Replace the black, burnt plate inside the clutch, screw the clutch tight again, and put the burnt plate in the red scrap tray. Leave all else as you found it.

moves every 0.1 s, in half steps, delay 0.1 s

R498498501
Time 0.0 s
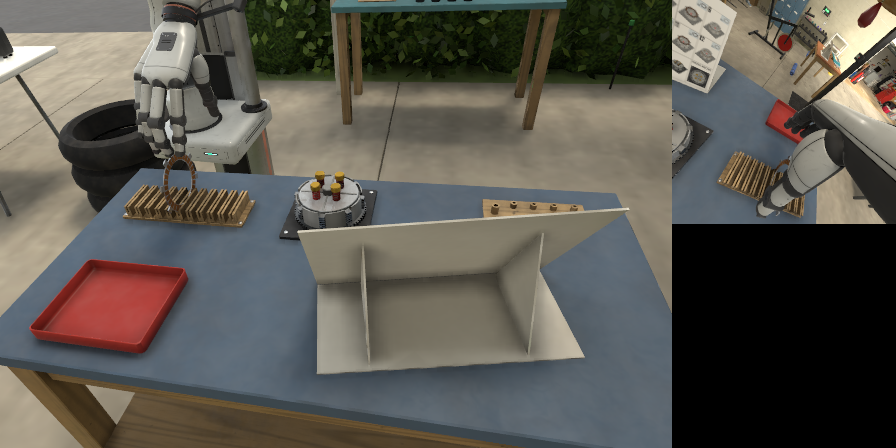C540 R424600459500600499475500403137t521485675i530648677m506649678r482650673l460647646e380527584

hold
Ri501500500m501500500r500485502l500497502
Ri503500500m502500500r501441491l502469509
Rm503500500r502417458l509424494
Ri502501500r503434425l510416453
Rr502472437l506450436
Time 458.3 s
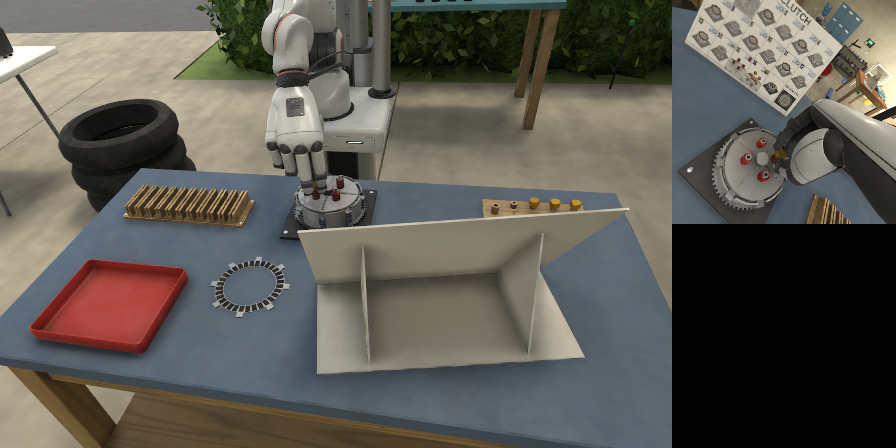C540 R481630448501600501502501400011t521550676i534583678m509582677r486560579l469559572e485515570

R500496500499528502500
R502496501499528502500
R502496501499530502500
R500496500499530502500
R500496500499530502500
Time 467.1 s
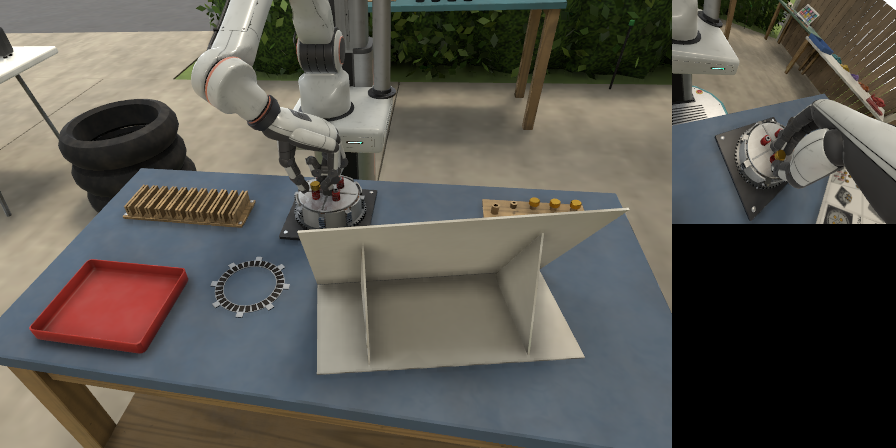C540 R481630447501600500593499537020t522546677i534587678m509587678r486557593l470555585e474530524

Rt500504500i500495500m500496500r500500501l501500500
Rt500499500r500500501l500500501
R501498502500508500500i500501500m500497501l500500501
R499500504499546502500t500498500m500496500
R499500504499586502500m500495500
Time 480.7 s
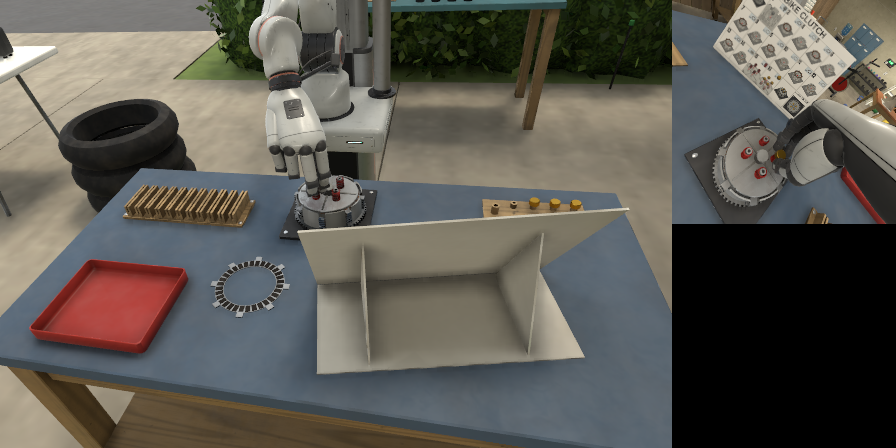C540 R481630447501600501520500402011t521550676i534582678m509581677r486559581l469559573e484515567

R501498502499528502500r500502498
R501498502499528502500
R501498502499528502500
R501498502499528502500
R501498502499528502500
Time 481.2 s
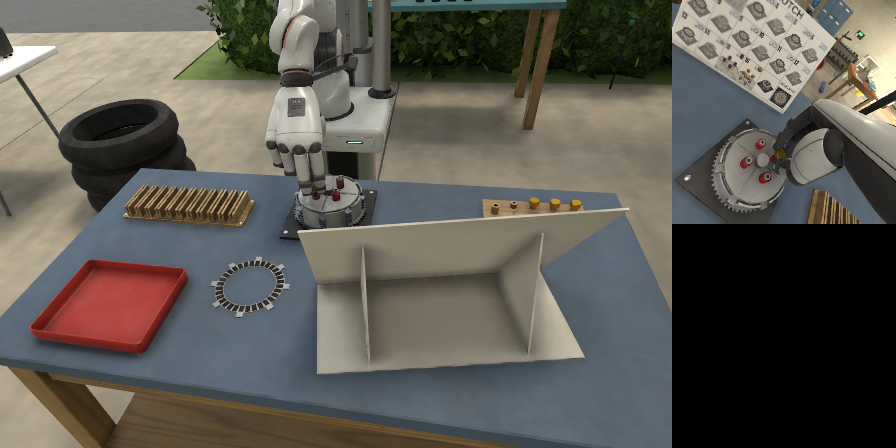C540 R481630447501600500494500400011t521550676i534582678m509581677r486561579l469559572e485515570

R501498502499528502500
R501498502501530502500
R501498502501530502500
R502498501499530502500
R502498501499530502500
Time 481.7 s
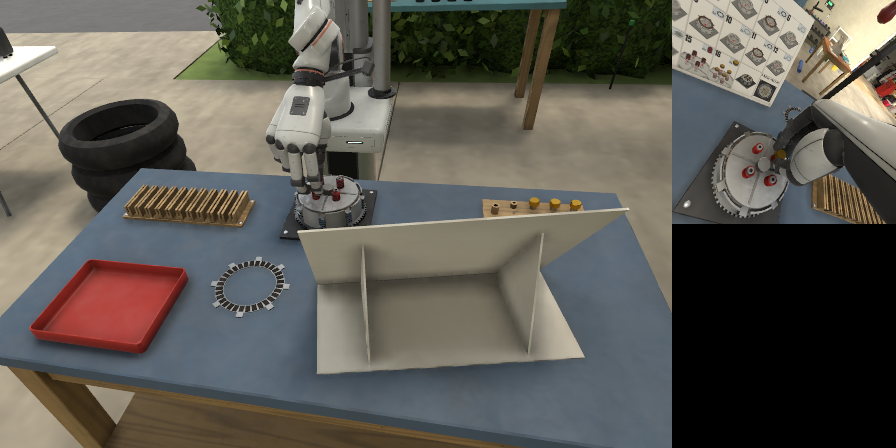C540 R482630448500600500467500406011t521550676i534582678m509581678r486561579l469559572e485515571

R500498500499530502500
R500498500500540500500
R502498501500562500500
R502498501501578502500
R502498501501590504500
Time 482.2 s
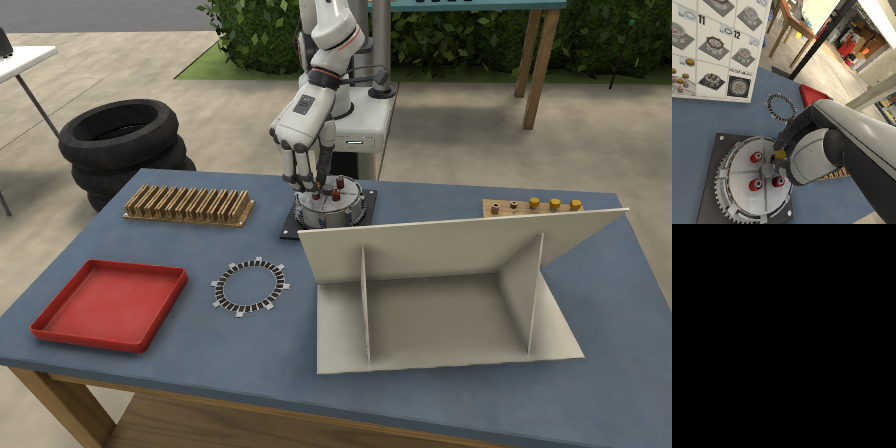C540 R482630448501600500430500428011t521550676i534582678m509581678r486561579l469559572e486516566

R501498498501596502500
R501498498501602502500
R501496498502606501500
R499498498502610501500
R499498498502612501500
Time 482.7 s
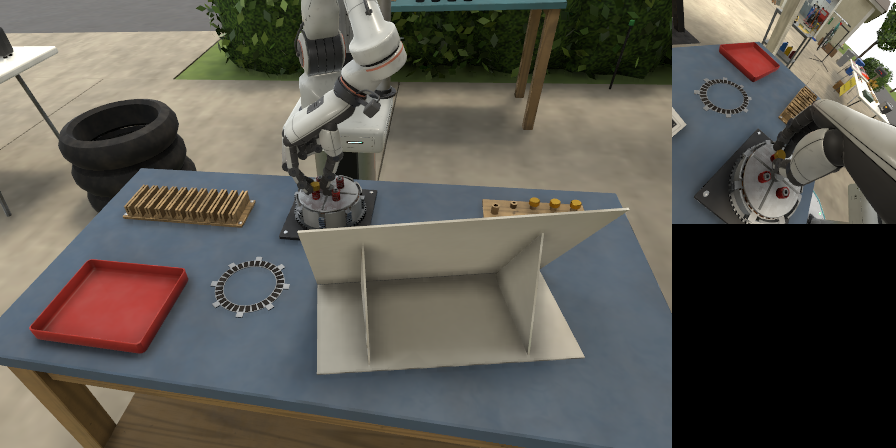C540 R482631447500600499401500514011t521550676i534582678m509581678r486561579l469559572e493521542

R498496499502608501500
R498498499502608501500
R498498499501610498500
R496498499501610498500
R496498501501610498500
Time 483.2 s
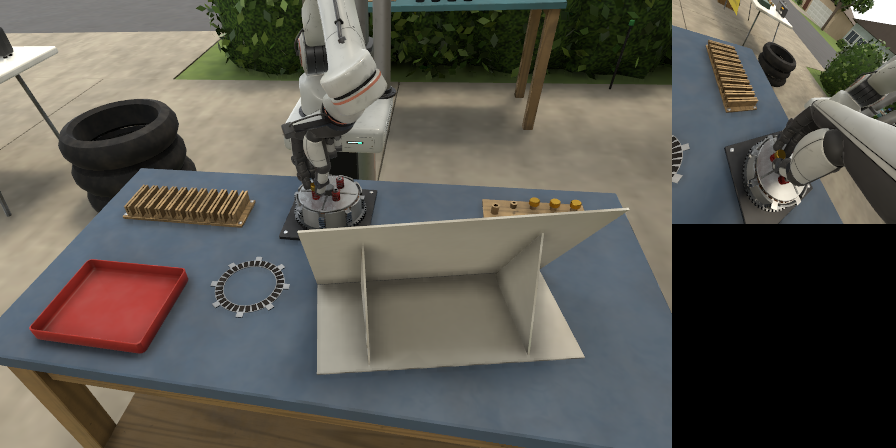C540 R482631447499600499462500592011t521550676i534582678m509581678r486561579l469559572e492534518

R498498501501608498500
R498498501499608498500
R495496503499606498500
R497496503499582498500
R497496503499538498500
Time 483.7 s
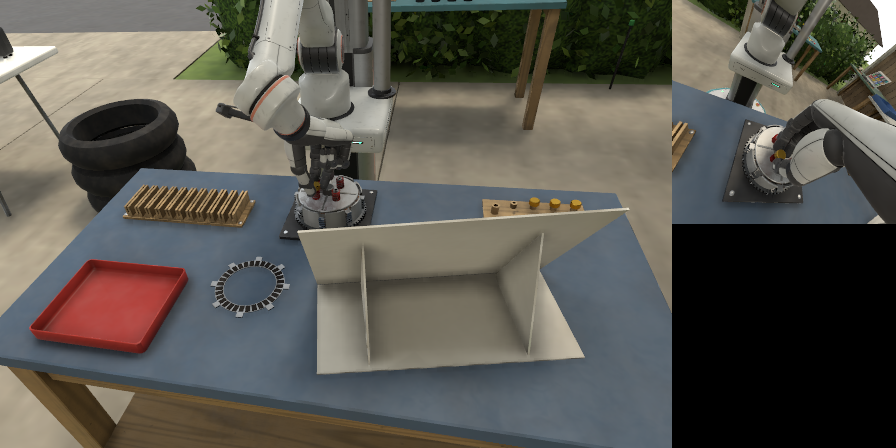C540 R482631447499600501557500582011t521550676i534582678m509581678r486561579l469559572e480538514

hold
R499496502
R499496502499500498500
Rt502506498i499496498m500498499
R497496503t499500500i500499500m500499500
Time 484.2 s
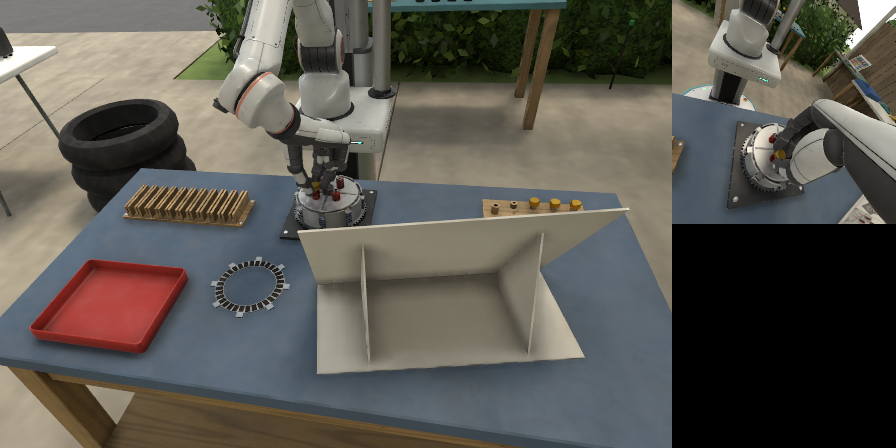C540 R482631447500600500564500577011t521550676i534582678m509581678r486561579l469559572e477536515

Rt500499500i500501500m500501500
Rt500499500i500501500m500502500
R497498503t500498500i500502500m500502500
Rt500497500i500503500m500503500
hold
Rt501500500m500502499
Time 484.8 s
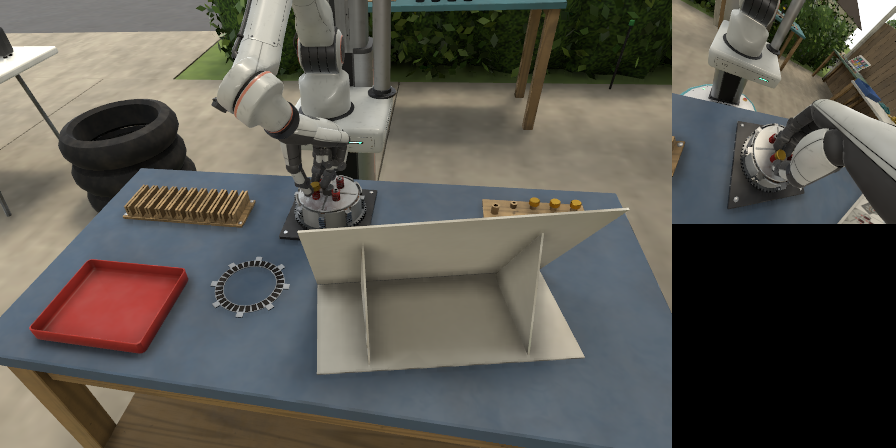C540 R481631447500600500564500577017t520546677i534585678m509584678r486561579l469559572e477536516

R499494502500478500500
R499486502500438500500t500501500m500499500
R502482501500408500500m500499500
R504486499500394500500r500500501l500500501
R504492499501390502500m500501500r500500504l501498505
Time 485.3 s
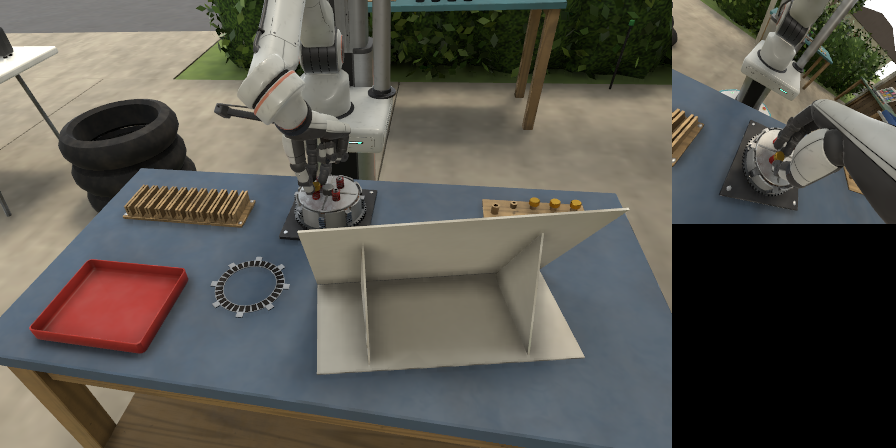C540 R481628447501600499530500596019t521546677i534586678m509585677r486561579l469559572e482537514

R504496501501390502500i499500500r500498505l500498504
R503498503501390502500t501500500r500497509l501498507
R501498504501390502500m500501500r500498507l500500505
R501496502501390502500r500500505l500501504
R501496502499390502500r500500503l500500502
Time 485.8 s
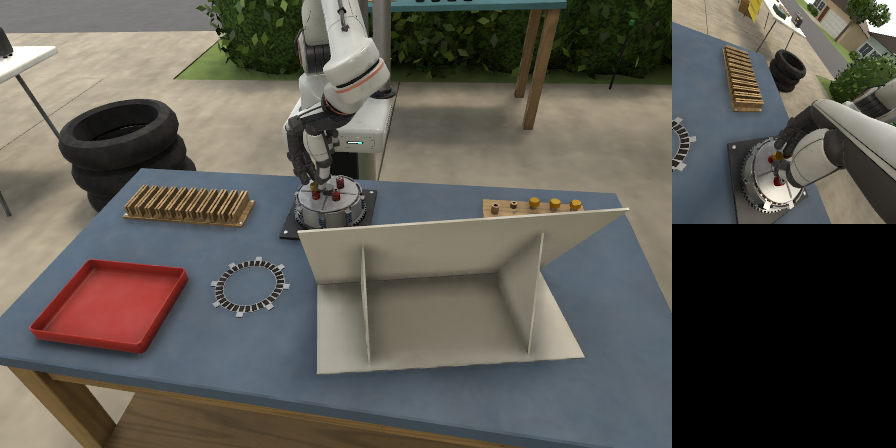C540 R482628447501600500433501575019t521546677i534587678m509587678r486558589l469557580e493531523

R501496504499390502500r500500503l500499502
R500496506499388502500
R501496504498392499500r500499502l501499501
R501496504498396499500l501499501
R500496506498402499500l501499501
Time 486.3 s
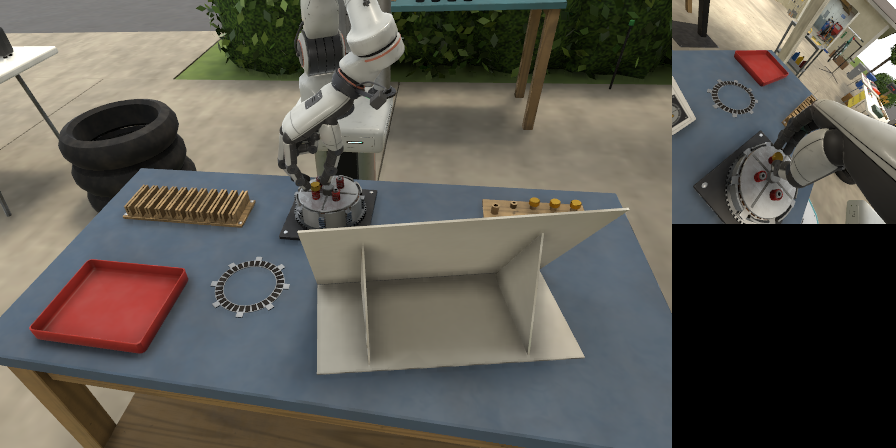C540 R482627447500600501402500480020t521546677i534587678m509587678r486557593l469556583e491519548

R500498506498412499500
R498498506499418498500
R499498504499428498500
R499496504497446497500
R499496502497462497500
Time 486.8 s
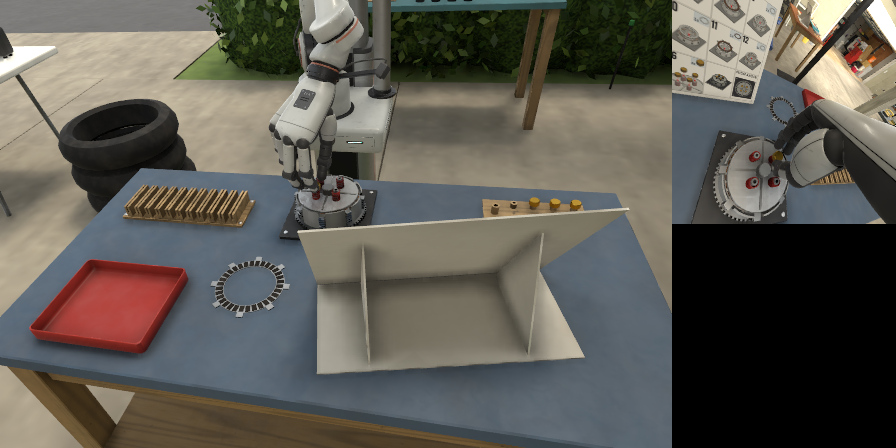C540 R482627448499600502446501416020t521546677i534587678m509587678r486557594l470555584e485515568

R498498501497468497500
R498498501499468498500
R498498501499468498500
R498498501498468499500
R498498501498470499500
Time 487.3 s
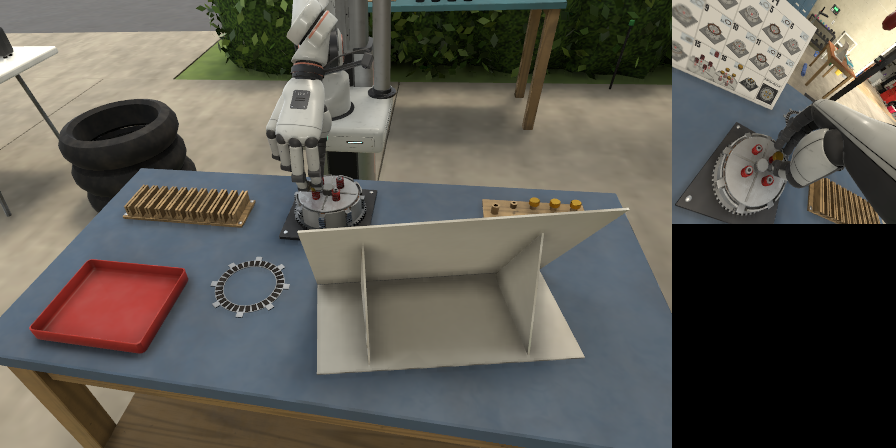C540 R482627448500600501480501402020t521546677i534587678m509587678r486557594l470555584e485515573

R498498501501470498500
R498498501501470498500
R498500501499470498500
R499500502499470498500
R498498501501470498500
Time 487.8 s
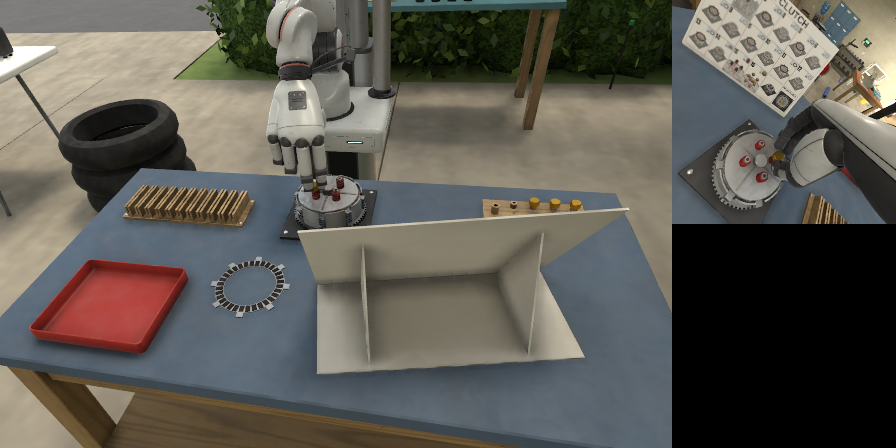C540 R482627448499600500506500400020t521546677i534587678m509587678r486557594l470555584e485515572

R498498499501470498500
R498498499501468498500
R498500501501458498500
R498498501499450498500
R498498499499448496500
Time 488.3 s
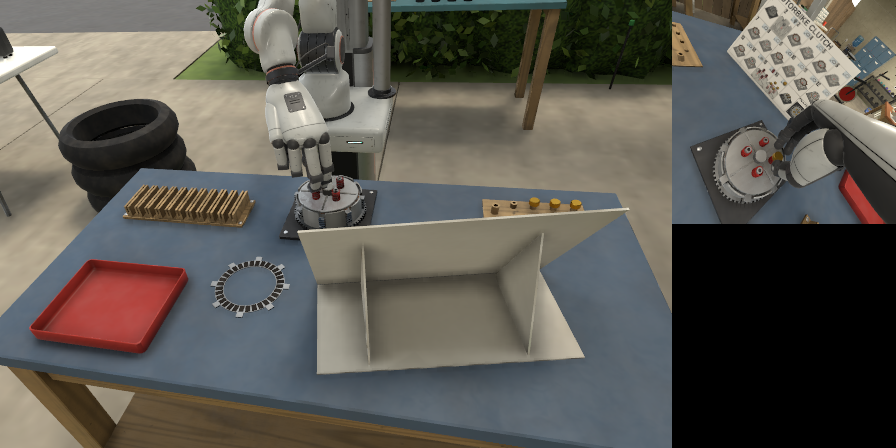C540 R481627448499600500537501407020t521546677i534587678m509587678r486557594l470555584e484515566

R498498499501446496500
R498500501502430499500
R498502501502416499500
R496504501502404499500
R498508501503396497500
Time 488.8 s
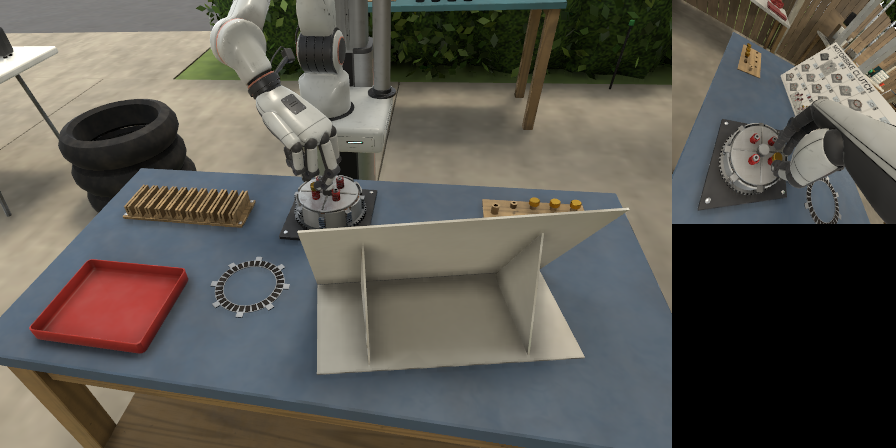C540 R481627447499600499584500446020t521546677i534587678m509587678r486557594l470555584e478518551

R498514499505392497500
R498520499506392500500
R498516499506424502500
R500508500506468502500
R499500504504494501500
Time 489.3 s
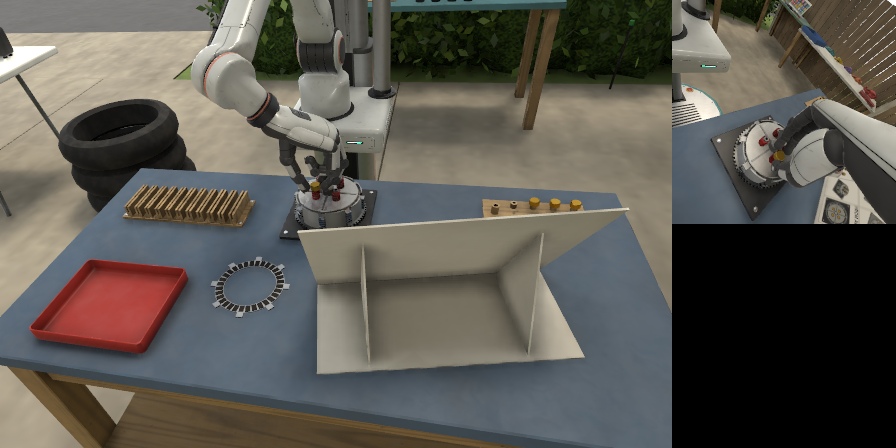C540 R481630447500600498594500534020t521546677i534587678m509587678r486557594l470555584e474529526

hold
Rt500501500i500499500
Rt500502500
R500500500t501510498i499495499m500496499r500501497l500501498
Rt500503500i500497500m500497500r500501500l500500501
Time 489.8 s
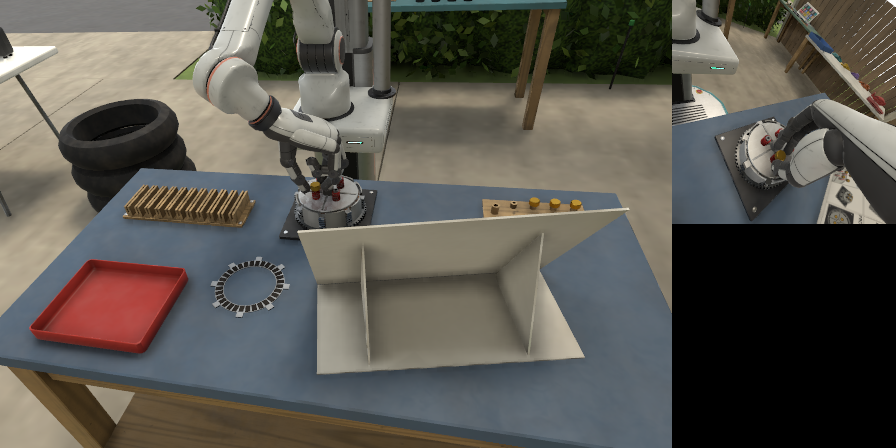C540 R481630447500600500593500536018t522547677i533586678m509587678r486557594l470555584e474530524

Rt499499500m500496500l500500501
Ri500501500m500496501r500500501
Rt500502499i500498499m500501500
R499498502500528500500t501515496i499493498m500496498r500500497l501500498
R499498504500566500500t502523493i498489497m499492496r500500496l501501496
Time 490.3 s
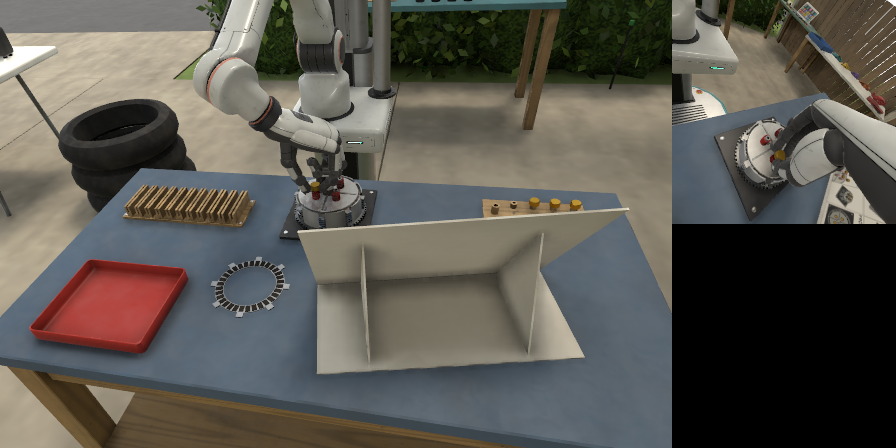C540 R481630447500600500593500536015t521548676i533584678m509583678r486558594l469556585e474530524

R498496506498588499500t503524492i498489496m499491496r500500496
R501496504498594501500t504526490i498487495m499491495r500500496l501501496
R501496504498596501500t504529489i497486495m500489495r500500496l501501497
R501496504496594501500i497486495r500500496l501501497
R503496505496588501500t505529489r499501496l500501497
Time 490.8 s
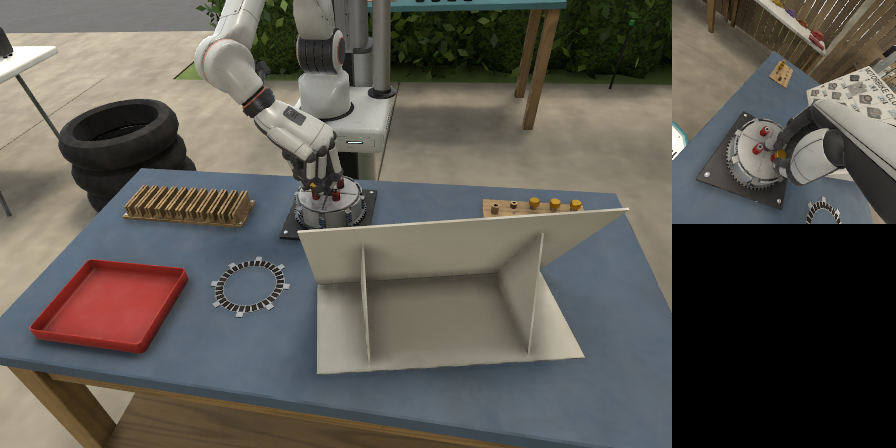C540 R481631447500600502593501463010t521551676i534582678m508581676r486557587l470557579e476521542

R503496505495580503500r499501496l500500497
R503496503497574503500r500501496l500501497
R503496503498558501500
R503496503498548501500r500501497l500501498
R501498502497542503500
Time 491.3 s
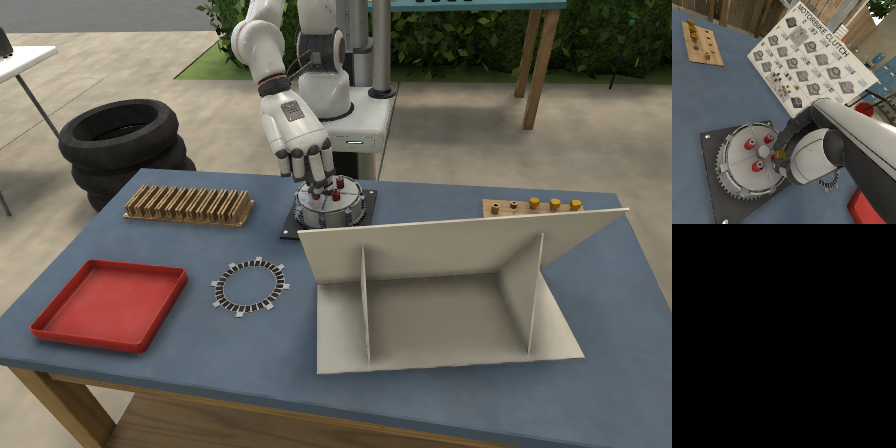C540 R481630447501600501545501411010t521551676i534582678m509581677r486559582l470559574e482516561

R501498502497540503500r499502498l500501499
R501496502499536502500
R502498501499532502500
R502498501499528502500
R502498501499528502500
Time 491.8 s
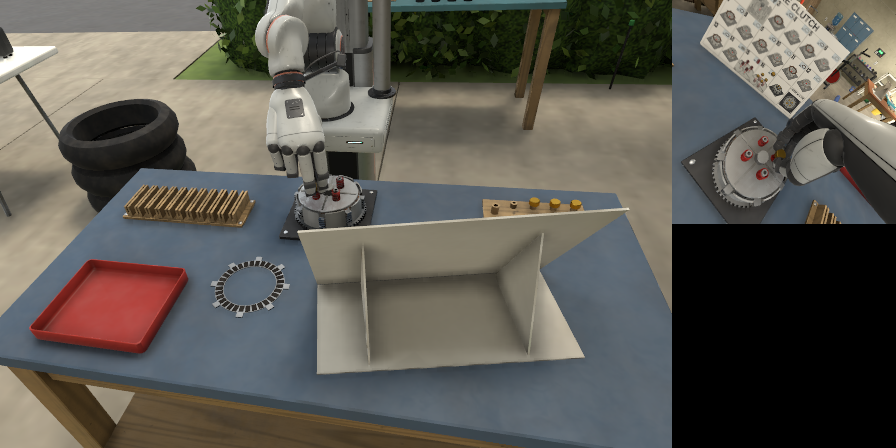C540 R481630448501600501511501401009t521551676i534582678m509581677r486560579l469560572e484515569

R502498501499528502500
R502498501499526502500
R502498501499528502500
R502498501499530502500
R502498501499532502500
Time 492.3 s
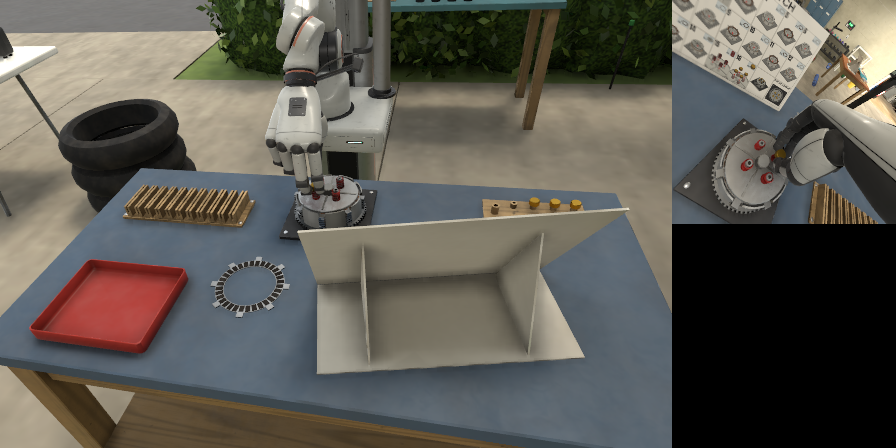C540 R481630448500600500485500401009t521551676i534582678m509581677r486560579l469560572e485515571

R500498500499532502500
R500498500501532502500
R500498500501532502500
R500498500499540502500
R500498500499560502500t506528489i497485494r500501500
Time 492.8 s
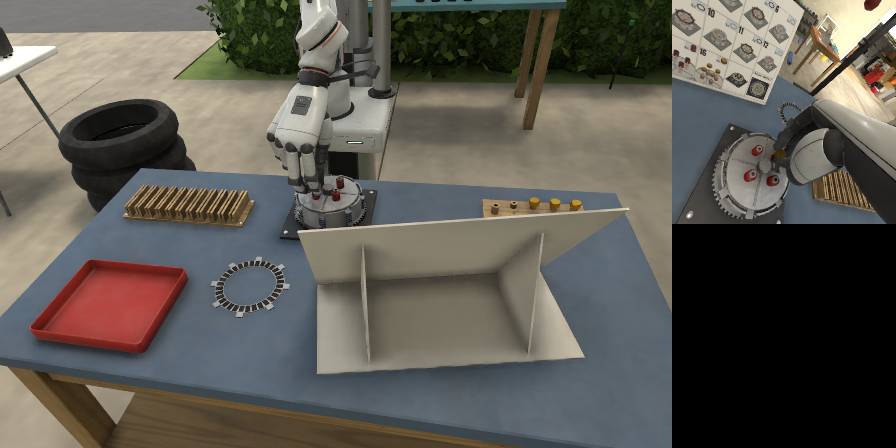C540 R482630448500600500456500410009t521551676i534582678m509581677r486560579l469560572e485515570

R501498498499576502500
R501498498501586502500
R501496498501590502500
R499496498501592502500
R499496498502594501500
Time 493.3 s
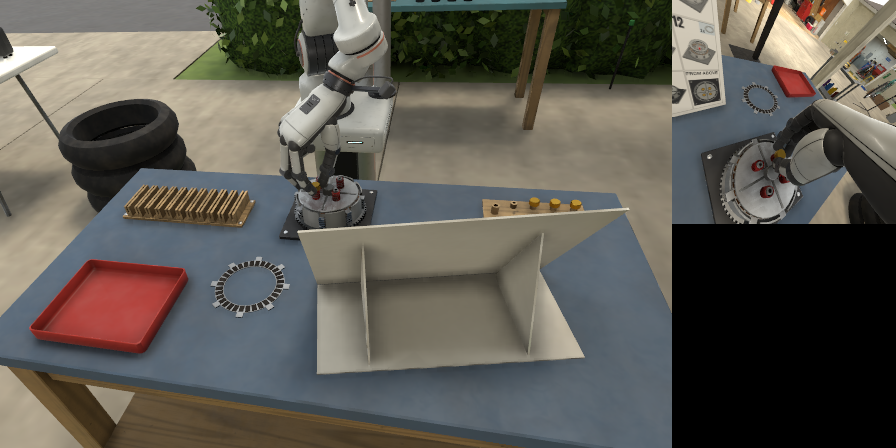C540 R482631448500600499408500460009t521551676i534582678m509581677r486561580l469560573e489517555

R496496499502594501500
R498496501502586501500
R498496501502550501500t513528489i496487495m499488494
hold
hold
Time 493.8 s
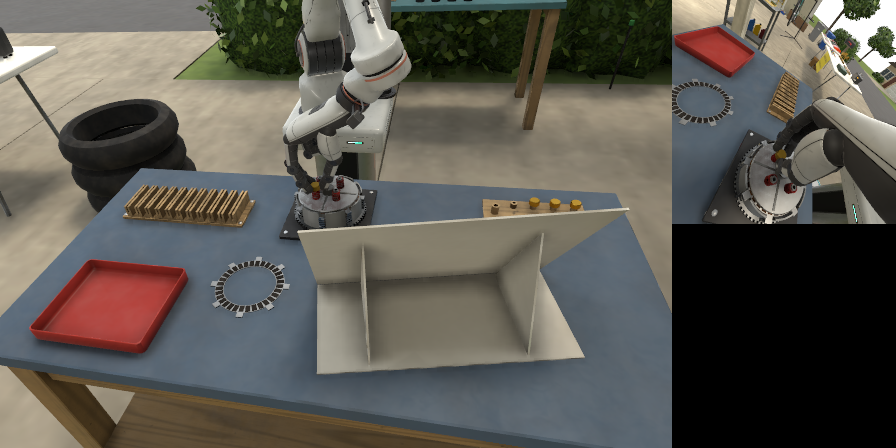C540 R483631447500600500405500532008t515553675i534580677m509582677r486561580l469560573e494525534

R497496503501506498500t516528489m499487493
R497496503500526500500
R497496503500548500500
R497496503500560500500t518528489
R497496503501562498500
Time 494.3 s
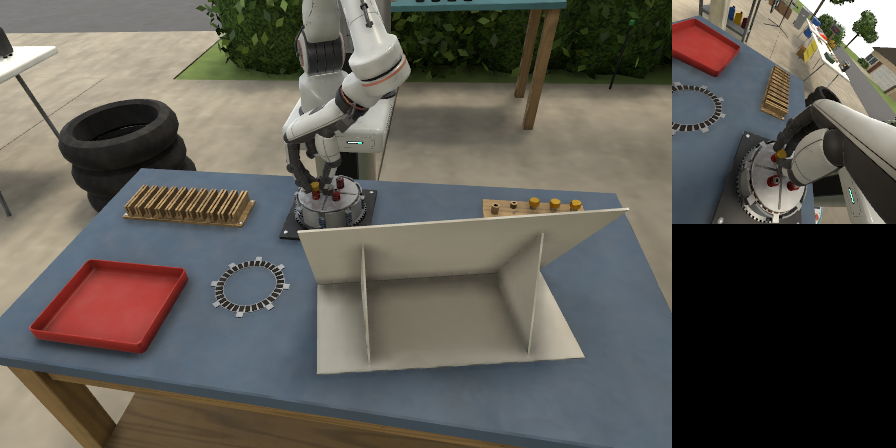C540 R482631447499600500415500553007t513553675i534579677m508583677r486561580l469560573e494529527

R499496504501562498500t522528489
R498496506502558499500
R498496508502538499500
R498498506
hold
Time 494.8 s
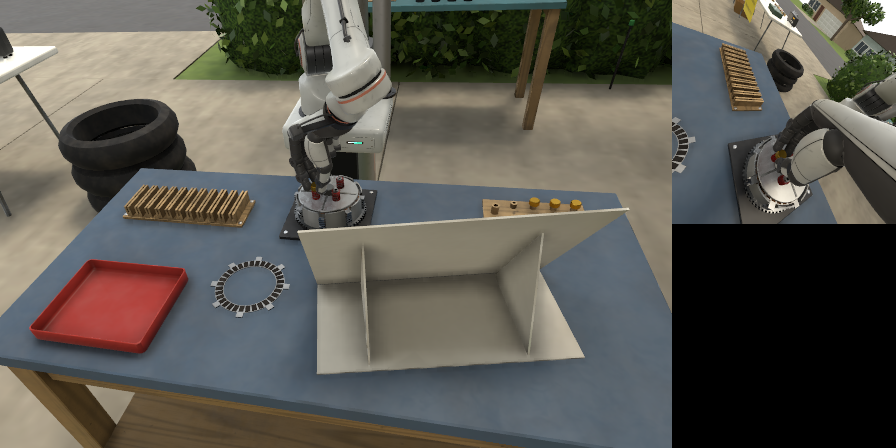C540 R482631446500600500445499583008t522552676i534579677m508583677r486561580l469560573e492534519

Rt510528489m500485493
R499498502500500500500
Rt499522491
Rt490518492i498491496m499488495
hold
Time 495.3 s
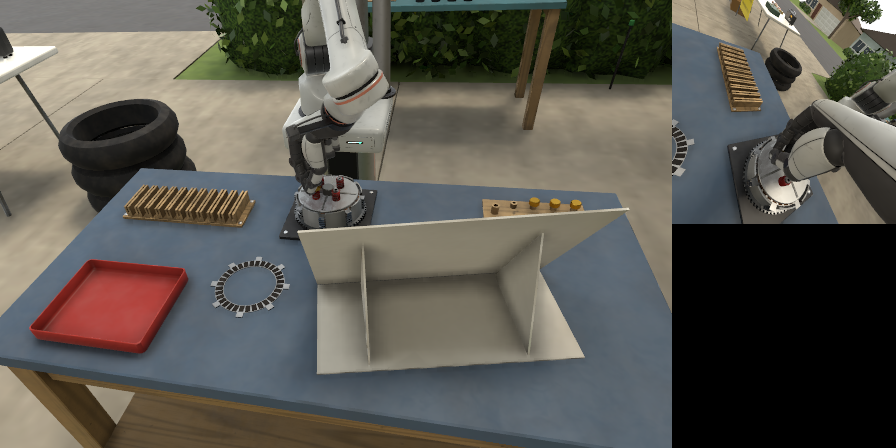C540 R482631447500600500445499584000t535561673i533578676m509583677r486561580l469560573e492534518

Rt494517493m500488495
Rt493512495i498494498m501491496r500500502l501499501
Rt490498500i500502500m501498499r500499505l502496504
Rt488486503i500508502m501504501r500499508l501497509
Rt487484504i501509502m501505501r500497511l500498506
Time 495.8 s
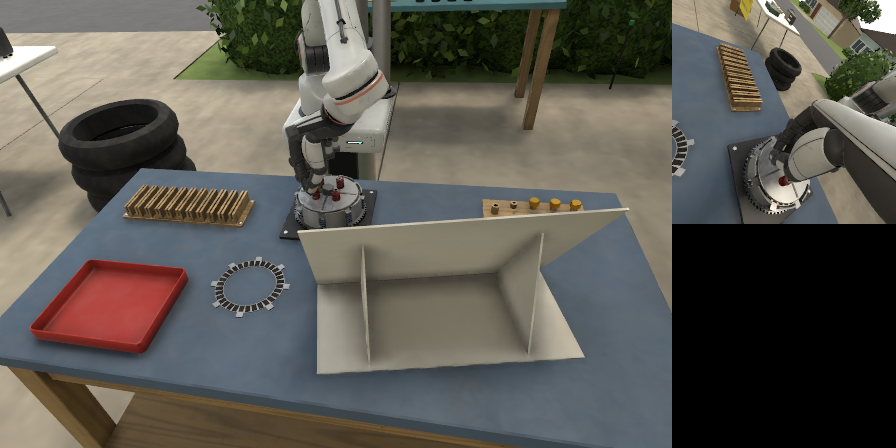C540 R481631446500600501445499584001t534560673i533580676m508584677r486560584l470557576e492534518

Rt485484503i501508501m501504501
Ri500503500l500500502
Rt499499500r500500502
Rt502502500l501500502
Rm499500500l501500502
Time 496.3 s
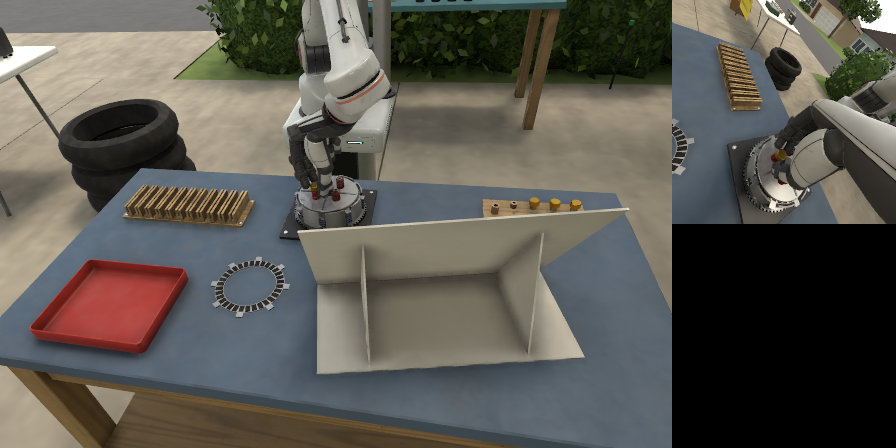C540 R482631446500600500445500584025t519543677i533589678m509589678r486557594l469556582e492534518

hold
Rl500499502
hold
Rl500500501
R498490506
R500480508498502499500
R500474508
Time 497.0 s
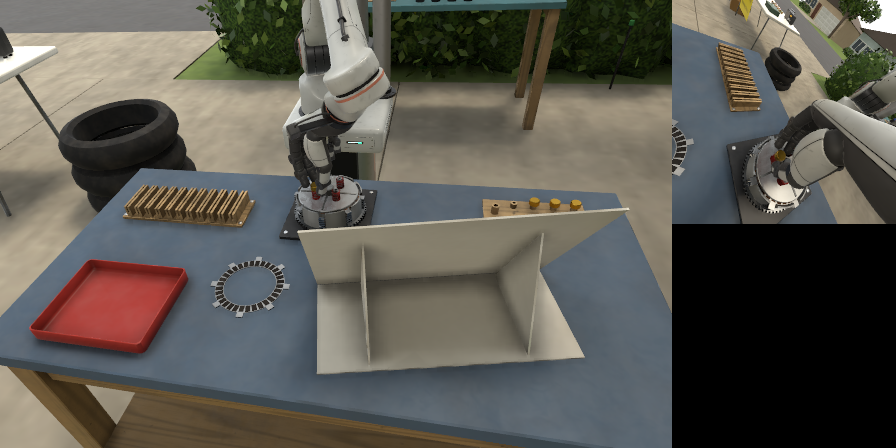C540 R482630447500600500445500584023t521544677i533589678m509589678r486557594l469555585e492534519

R498474506500502500500
R499476504
R499476504
R499482504
hold
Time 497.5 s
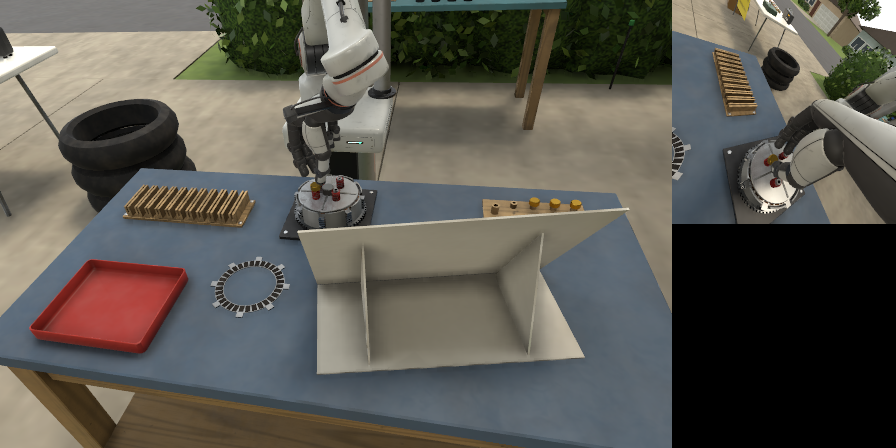C540 R482623448500600500446500584023t521544677i533589678m508589678r486557594l469556585e492532521

hold
R512492502500498500500t500499500i500501500m500501500
R527484502500492500500
R549486503498474499500
R568496504500454500500
